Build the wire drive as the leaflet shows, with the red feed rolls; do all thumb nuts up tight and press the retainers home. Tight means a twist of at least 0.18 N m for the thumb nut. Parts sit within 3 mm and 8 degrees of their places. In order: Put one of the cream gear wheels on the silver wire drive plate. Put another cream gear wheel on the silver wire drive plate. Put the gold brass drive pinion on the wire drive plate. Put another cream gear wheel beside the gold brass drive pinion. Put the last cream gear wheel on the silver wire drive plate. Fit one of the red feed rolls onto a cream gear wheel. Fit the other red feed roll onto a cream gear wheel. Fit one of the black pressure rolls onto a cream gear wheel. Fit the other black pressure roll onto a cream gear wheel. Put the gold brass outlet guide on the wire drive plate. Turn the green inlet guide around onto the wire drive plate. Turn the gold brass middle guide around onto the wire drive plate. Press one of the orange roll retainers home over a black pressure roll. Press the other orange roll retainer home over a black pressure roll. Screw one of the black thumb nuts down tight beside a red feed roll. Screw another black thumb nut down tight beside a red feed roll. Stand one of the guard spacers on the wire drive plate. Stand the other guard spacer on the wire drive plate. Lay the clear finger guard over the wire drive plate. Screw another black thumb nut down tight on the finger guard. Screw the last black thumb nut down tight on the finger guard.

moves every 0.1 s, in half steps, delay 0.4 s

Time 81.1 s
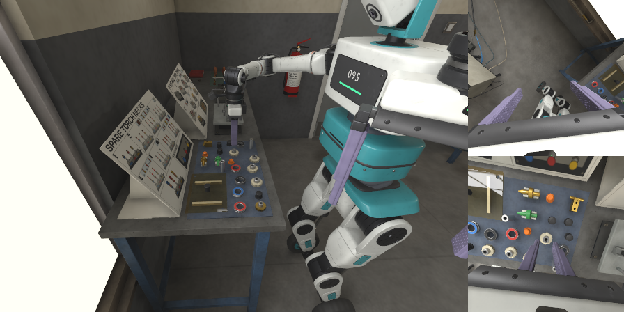C536 R499620440500600501494499600035e536559505 L548559294499600500416499555128e607525260

R501500502
hold
hold
hold
hold
R500502500
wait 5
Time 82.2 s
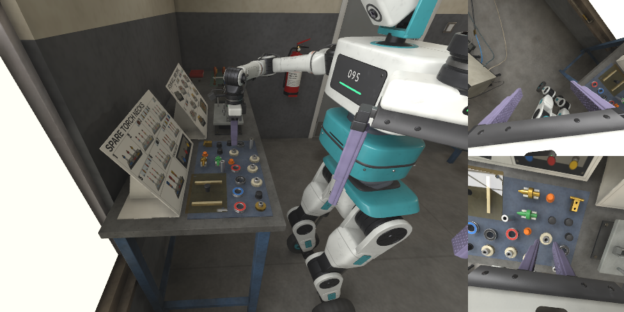C536 R499621440500600501494499600035e537559505 L548559294499600500416499555128e607525260

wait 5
R498502501
hold
hold
hold
hold
R502500499
hold
R500502500
hold
hold
hold
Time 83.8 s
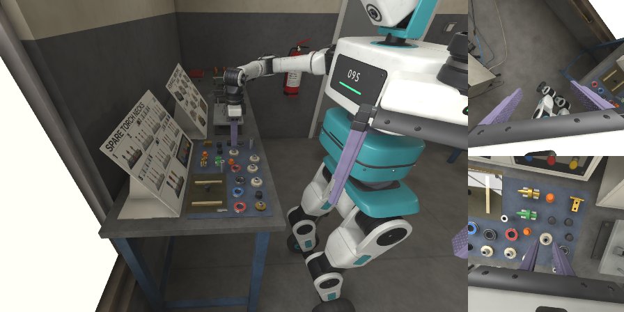C536 R499621440500600501494499600035e537559505 L548559294499600500416499555128e607525260

hold
hold
hold
hold
R500502500
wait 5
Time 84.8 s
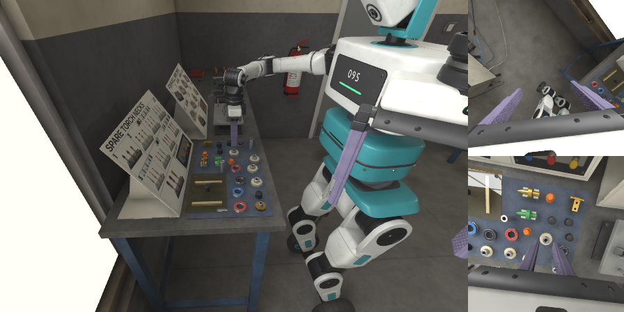C536 R499622440500600501494499600035e537559505 L548559294499600500416499555128e607525260

hold
R500502500
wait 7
R502502499
hold
hold
hold
R498500501
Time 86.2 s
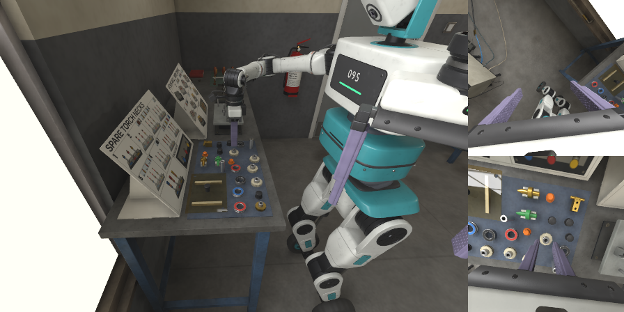C536 R499622440500600501494499600035e537559505 L548559294499600500416499555128e607525260

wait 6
R500502500
hold
hold
hold
hold
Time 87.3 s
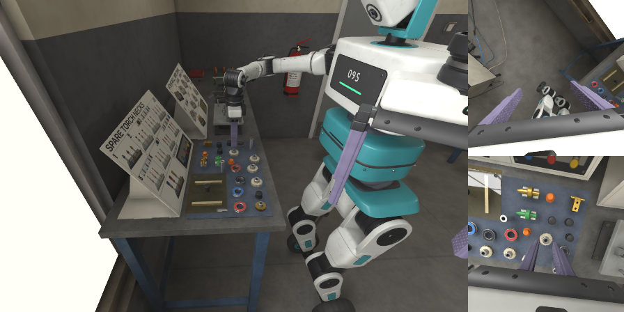C536 R499622440500600501494499600035e537559505 L548559294499600500416499555128e607525260

hold
hold
R502502499
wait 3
R498500501
hold
hold
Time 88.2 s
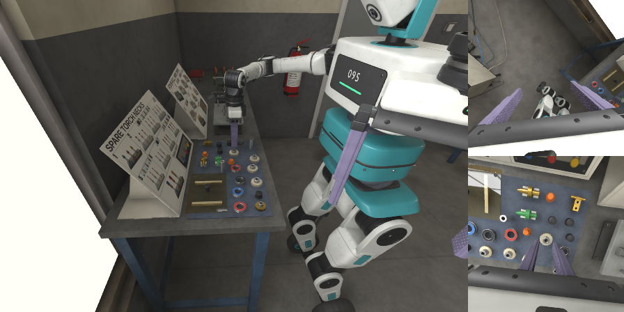C536 R499623440500600501494499600035e537560505 L548559294499600500416499555128e607525260

hold
R499502498
hold
R500500500
hold
R501500502
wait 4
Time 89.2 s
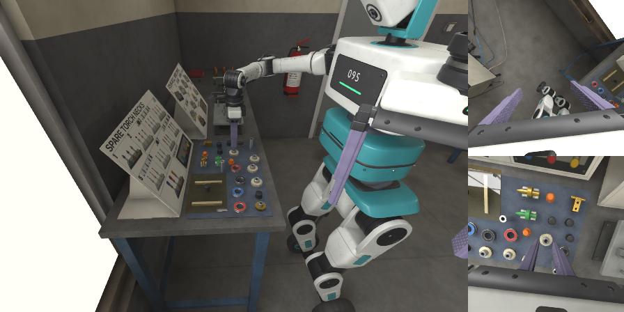C536 R499623440500600501494499600035e537560505 L548559294499600500416499555128e607525260

hold
R500502500
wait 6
R501500502
hold
R500502500
hold
hold
R502502499
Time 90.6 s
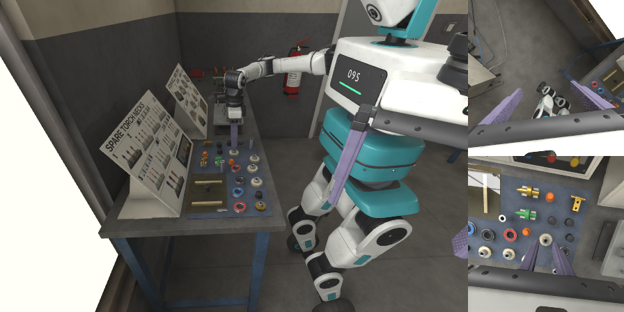C536 R499623441500600501494499600035e537560505 L548559294499600500416499555128e607525260

hold
R501500502
hold
R498500501500502500500
hold
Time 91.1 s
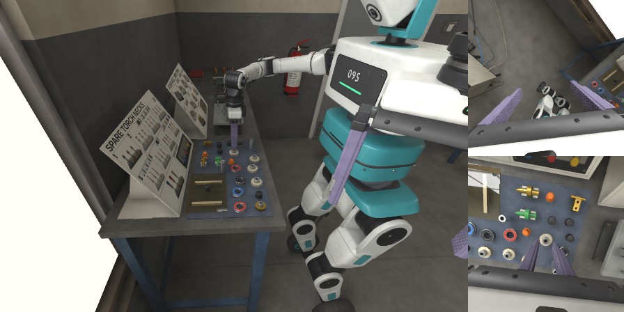C536 R499624440500600501494499600035e537560505 L548559294499600500416499555128e607525260

hold
R502502499
hold
hold
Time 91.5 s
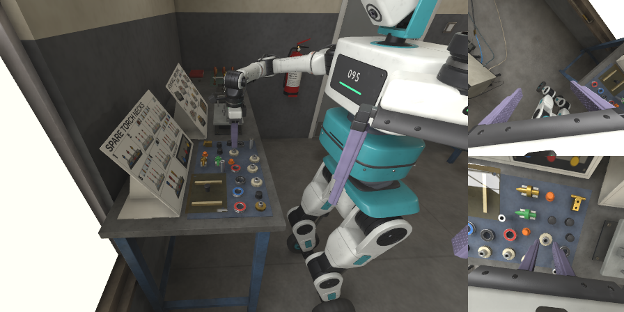C536 R499624441500600501494499600035e537560506 L548559294499600500416499555128e607525260

hold
hold
R498500501
hold
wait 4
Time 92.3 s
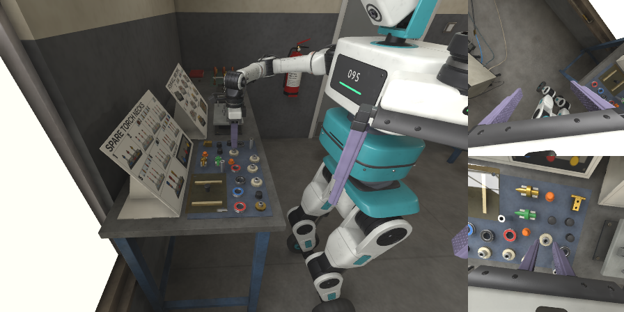C536 R499624441500600501495499600035e537560505 L548559294499600500416499555128e607525260

hold
hold
hold
R502502499
hold
hold
R499500498
hold
hold
R500502500
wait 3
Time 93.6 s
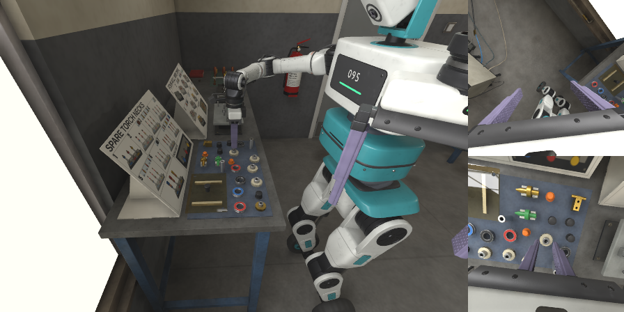C536 R499624440500600502495499600035e537560505 L548559294499600500416499555128e607525260

hold
R498500501
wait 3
R500502500
hold
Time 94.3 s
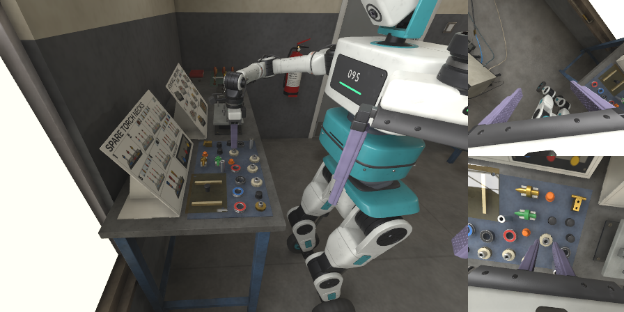C536 R499625440500600502495499600035e537560505 L548559294499600500416499555128e607525260

hold
R502500499
hold
hold
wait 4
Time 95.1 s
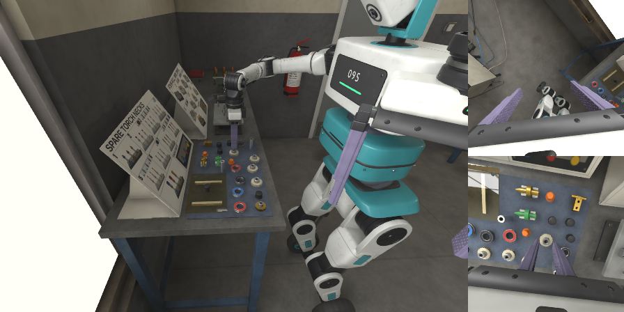C536 R499625440500600501495499600035e537561505 L548559294499600500416499555128e607525260

R501500502
R501502502
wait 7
R500502500
hold
hold
hold
hold
hold
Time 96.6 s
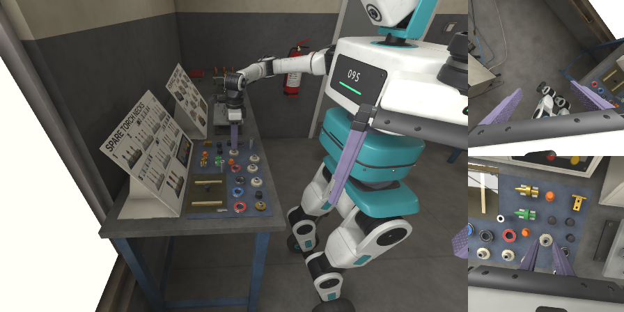C536 R499625440500600501495499600035e537561505 L548559294499600500416499555128e607525260

hold
hold
R500502500
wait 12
R500502500
hold
hold
hold
R499500498
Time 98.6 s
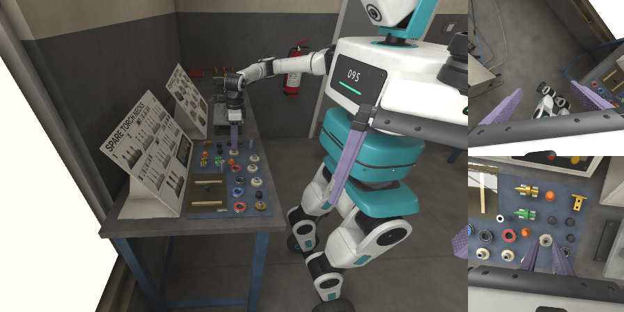C536 R499626440500600501495499600035e537561505 L548559294499600500416499555128e607525260

hold
hold
hold
hold
R500502500
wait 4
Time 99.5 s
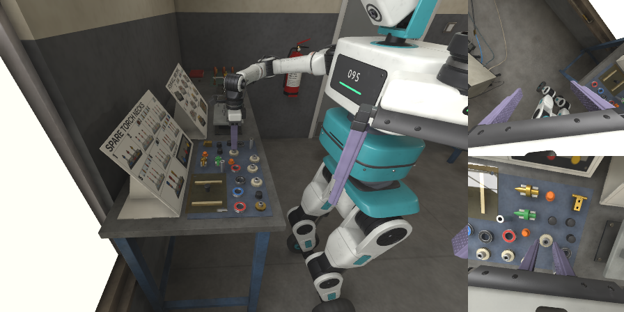C536 R499626440500600501495499600035e537561505 L548559294499600500416499555128e607525260

R500502500
hold
hold
hold
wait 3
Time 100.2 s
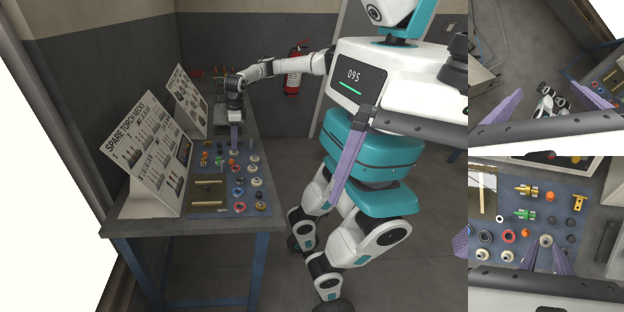C536 R499626440500600502495499600035e537561505 L548559294499600500416499555128e607525260

hold
R501500502
hold
R500502500
hold
R500500500
hold
hold
hold
R500502500
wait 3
R500504500
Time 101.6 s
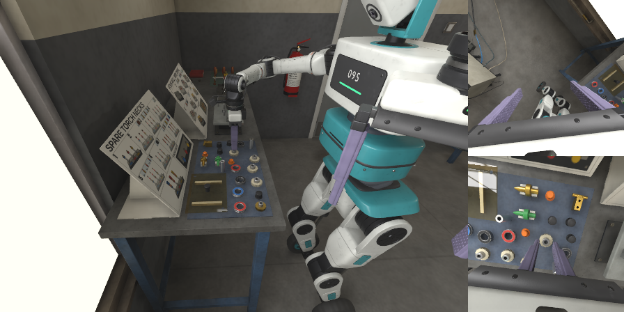C536 R499626440500600501495499600035e537561505 L548559294499600500416499555128e607525260

R498508501
R500514500
R500520500
R500522500
R502520499
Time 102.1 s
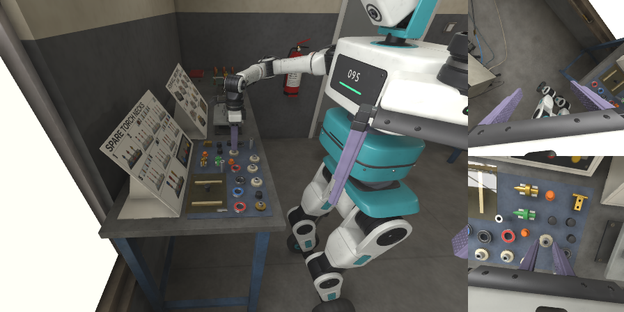C536 R499627440500600501495499600035e537561505 L548559294499600500416499555128e607525260

R500516500
R500512500
R500506500
hold
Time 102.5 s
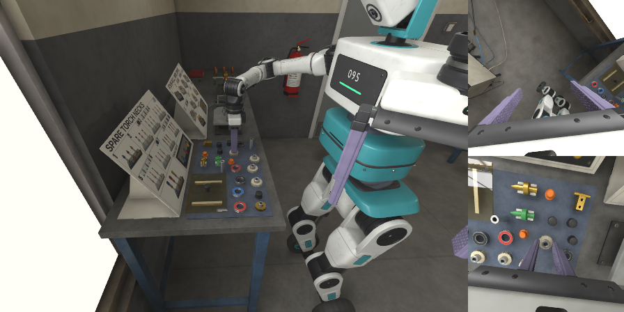C536 R499631441500600502495498600035e538563505 L548559294499600500416499555128e607525260

R500500500500500500494
hold
hold
hold
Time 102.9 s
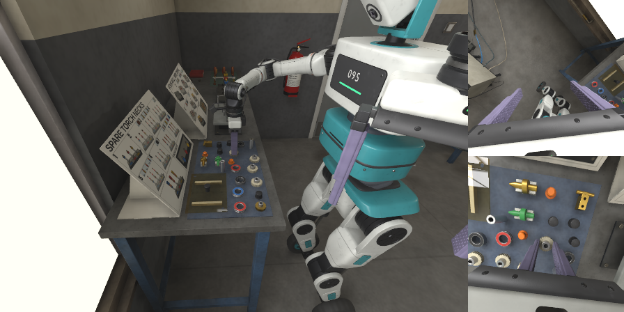C536 R499633441500600502495499600035e538564505 L548559294499600500416499555128e607525260

R500500500500500500494
hold
R500500500500500500494
hold
hold
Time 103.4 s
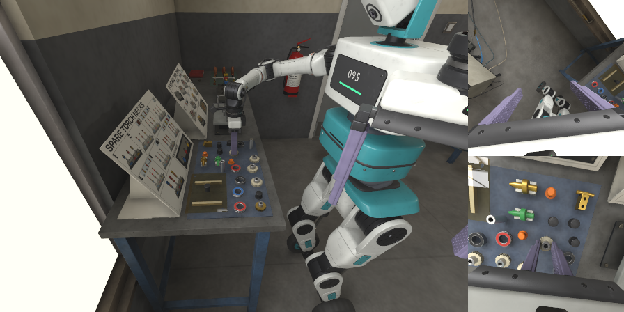C536 R499633440500600501495499600022e538564505 L548559294499600500416499555128e607525260

hold
R500494500500500500494
R500486500
R501472502
R501460502
R498446501
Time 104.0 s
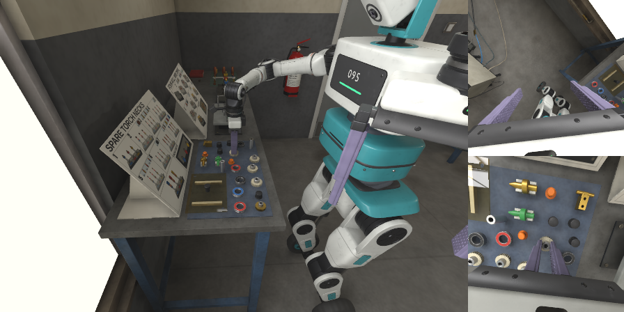C536 R499633440500600502495498600021e538564505 L548559294499600500416499555128e607525260

R497434500
R498420504
R502412512
R498420538
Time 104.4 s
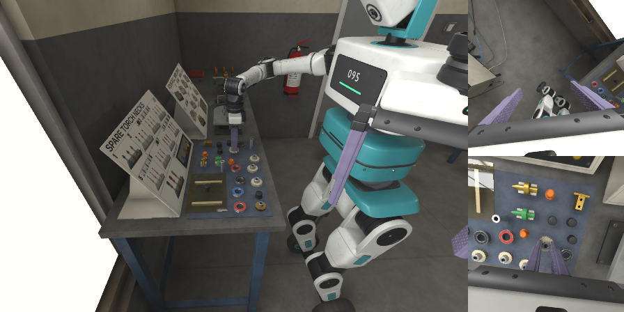C536 R499628441500600501495499600021e538562506 L548559294499600500416499555128e607525260

R489438566
R483468584
R482490592
R480500596
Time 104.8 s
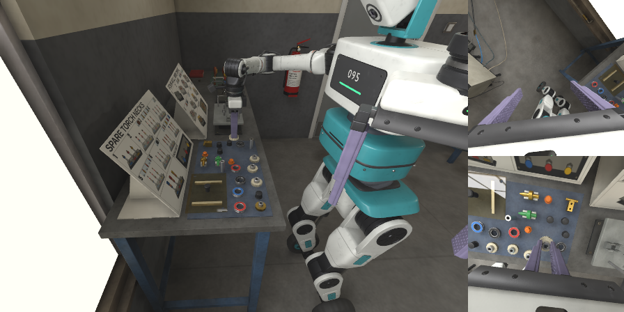C536 R499611442500600501495499600021e537556506 L548559294499600500416499555128e607525260

R480500599
R479498597
R478496596
R478498593
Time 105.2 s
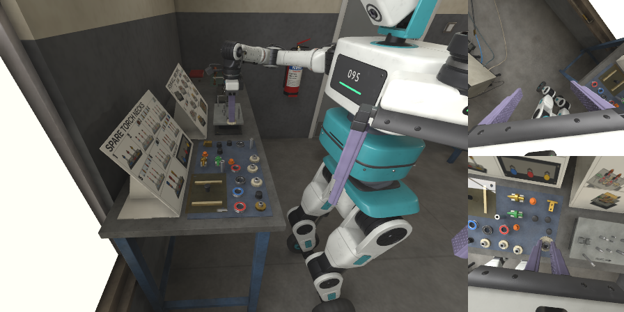C536 R496603459500600501495499600021e544551514 L548559294499600500416499555128e607525260

R483500589
R484500578e520488512
R486500565
R489502550
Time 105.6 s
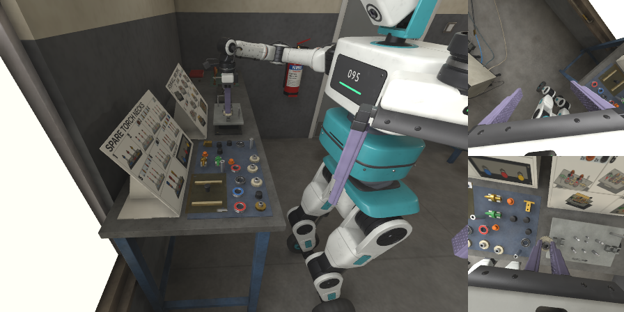C536 R491602480500600501495499600021e553549521 L548559294499600500416499555128e607525260

R492506535
R495510519
R498512507
R500508500
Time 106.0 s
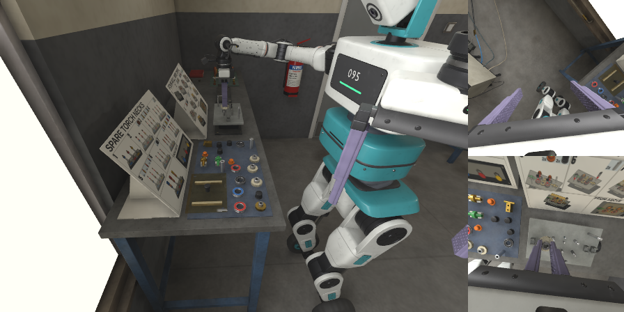C536 R488602497500600501495499600021e557547523 L548559294499600500416499555128e607525260

hold
hold
hold
R500502500
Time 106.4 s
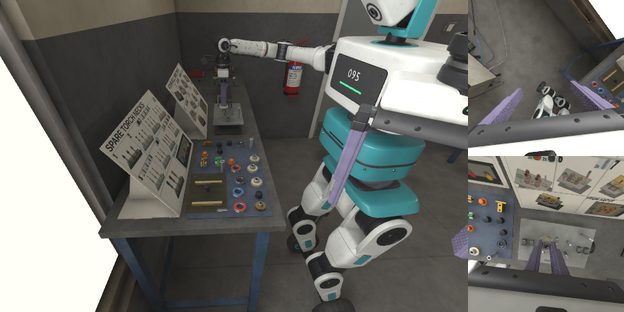C536 R486605502500600501495499600021e558548524 L548559294499600500416499555128e607525260

R500506497
R500510497
R502514499
R500518500
R500518500
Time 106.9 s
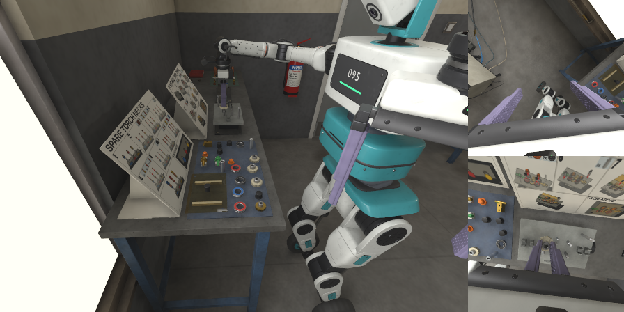C536 R486605502500600502495498600021e558548524 L548559294499600500416499555128e607525260

R500516500
R500518500
R500518500
R500518500
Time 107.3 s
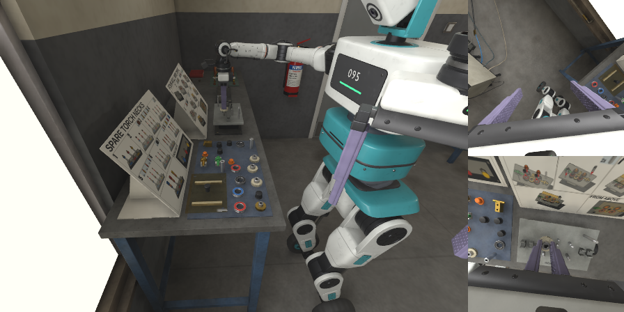C536 R486609501500600502495498600021e558548524 L548559294499600500416499555128e607525260

R500516500
R500514500
R500510500
R500508500
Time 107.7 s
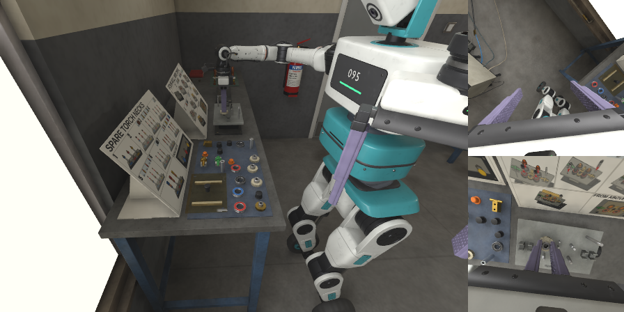C536 R486613501500600501495499600021e558549524 L548559294499600500416499555128e607525260

hold
hold
hold
R500500500500500500514
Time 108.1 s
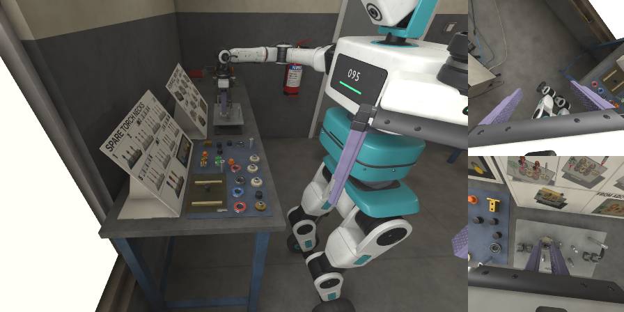C536 R486615501500600501495499600021e558550524 L548559294499600500416499555128e607525260

R500500500500500500511
hold
hold
hold
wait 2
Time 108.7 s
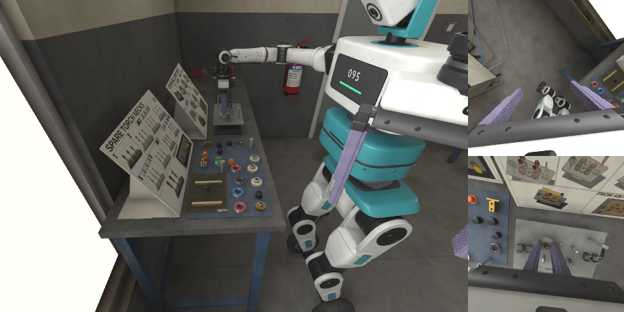C536 R486616501500600502495498600035e558550524 L548559294499600500416499555128e607525260

hold
R500494500
R500484500
R499470498
R502462496
R511466478
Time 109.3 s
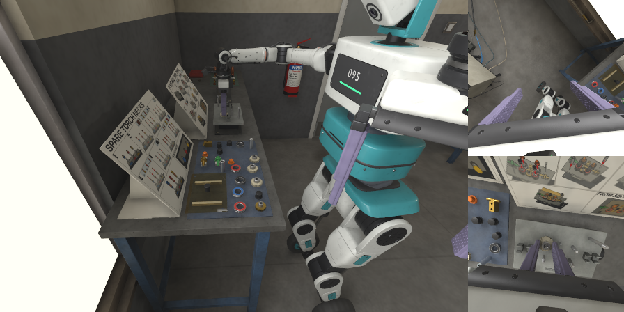C536 R487616501500600502495498600032e558550524 L548559294499600500416499555128e607525260

R520476458
R529494438
R536508424
R541514415
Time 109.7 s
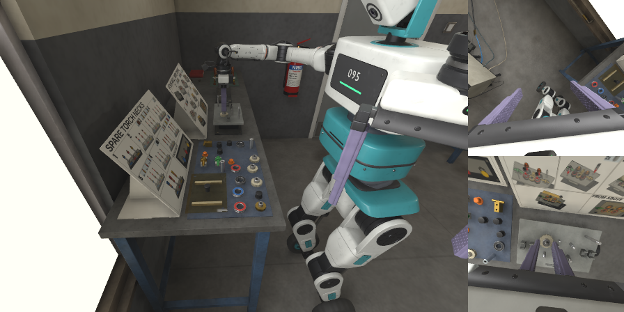C536 R487609501500600502495498600032e558549524 L548559294499600500416499555128e607525260

R545514409
R545514406
R544516405499500498504e477506488
R543514408
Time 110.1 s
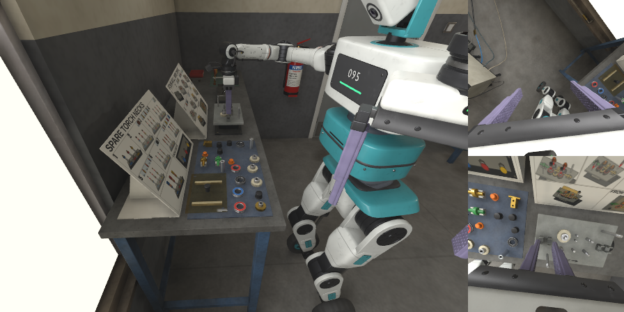C536 R494608486500600502495498600032e558549524 L548559294499600500416499555128e607525260

R543512411
R543514411497500500497
R542514409
R542514412
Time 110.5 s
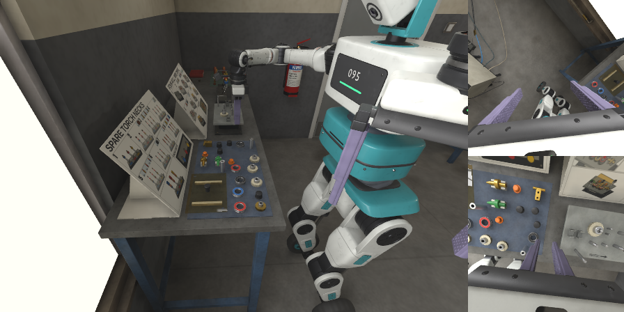C536 R503612466500600502495498600032e555551522 L548559294499600500416499555128e607525260

R540514416
R534516425e454516453
R529522438
R518536459
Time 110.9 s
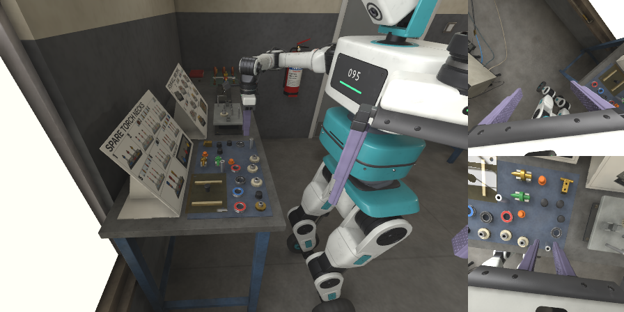C536 R513614446500600501495499600036e546555515 L548559294499600500416499555128e607525259

R509552477
R502552490
R499542496
R499534498500500500500
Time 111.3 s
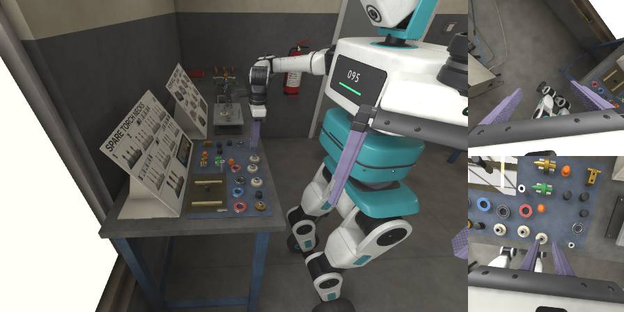C536 R520619431500600501495499600033e537559505 L548559294499600500416499555128e607526260

R502528499
R500520500
R500516500
hold
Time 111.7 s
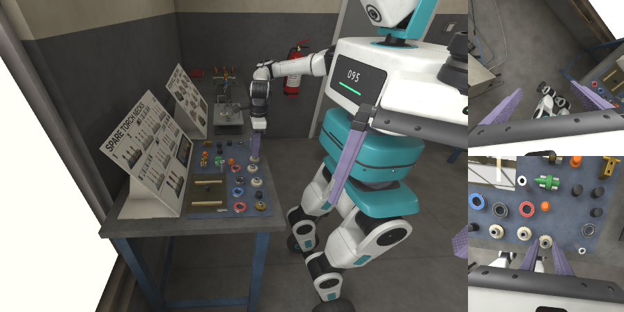C536 R521629429500600501495499600033e536564503 L548559294499600500416499555128e607525260

R500502500
R500500500
R500500500500500500494
hold
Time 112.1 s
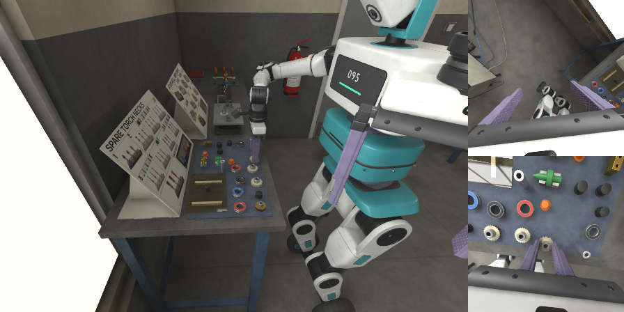C536 R521633429500600501495499600033e537566503 L548559294499600500416499555128e607525260

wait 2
R500500500500500500494
hold
R500500500500500500494
hold
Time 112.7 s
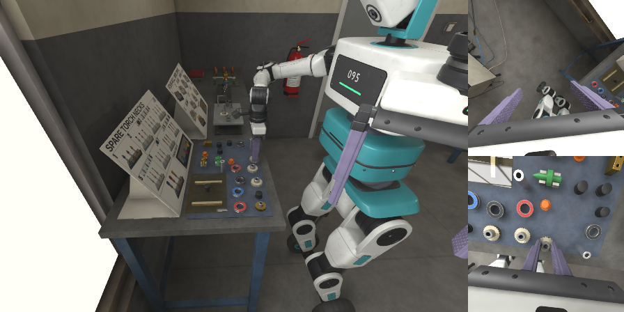C536 R521634429500600501495499600027e537566503 L548559294499600500416499555128e607525260

R500500500500500500494
hold
hold
hold
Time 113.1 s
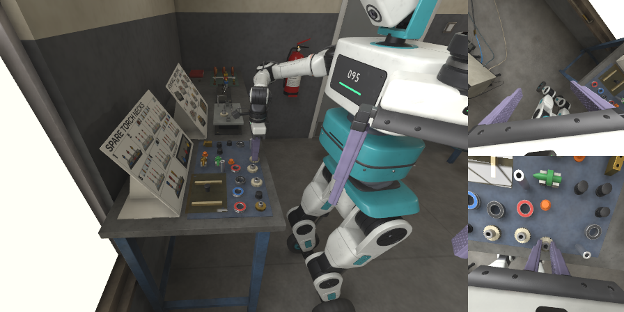C536 R521633429500600501495499600021e537566503 L548559294499600500416499555128e607525260

R500494500
R501486502
R500474500
R502464499
R502450499
R498438501
R499422498
R497414500
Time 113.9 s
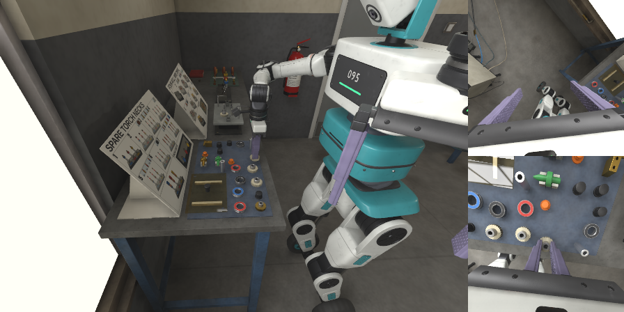C536 R521631429500600501495499600021e537565503 L548559294499600500416499555128e607525260

R488416517
R480428542
R470456568
R462484586
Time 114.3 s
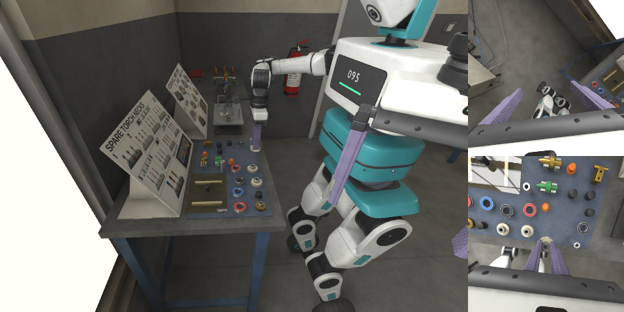C536 R521617429500600501495499600021e535560503 L548559294499600500416499555128e607525260

R457498592e556482552
R455500594
R457500592
R458500594
